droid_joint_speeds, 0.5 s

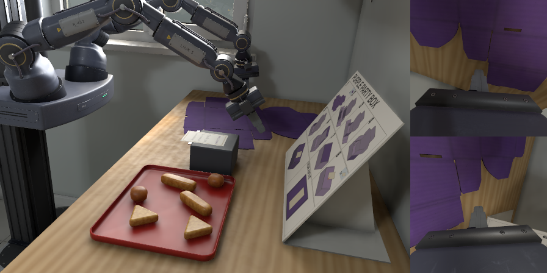R joints -19 75 -23 50 8 25 84, 768 -53 54, 57 13 -81, 79 18 59, 0. L joints 5 63 -16 49 -18 55 99, 669 374 51, 13 20 -97, -96 -21 -17, 0. Torso joints 559. Base. Camera 817 -1092 437, -19 90 -38, 97 23 5

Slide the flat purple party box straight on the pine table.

[0.02, 0.09, 0.02, 0.07, 0.01, -0.16, -0.01, 1.00, 0.03, 0.09, -0.02, 0.06, 0.00, -0.15, 0.03, 1.00, 0.000, 0.000, 0.000, 0.000]
